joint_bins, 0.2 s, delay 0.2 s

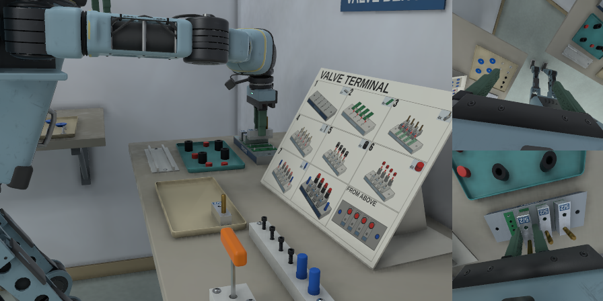R joints 109 17 -98 56 -88 80 54, 633 -154 70, 0 0 -100, 26 97 0, 21. L joints 10 127 45 121 -44 92 -129, 330 279 391, 0 0 -100, 0 -100 0, 110. Torso joints 441. Base. Camera -84 -1206 381, 48 83 -28, 87 -50 -1

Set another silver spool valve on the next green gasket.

126 128 127 127 127 126 127 26 128 128 128 128 128 128 128 255 128 128 128 128
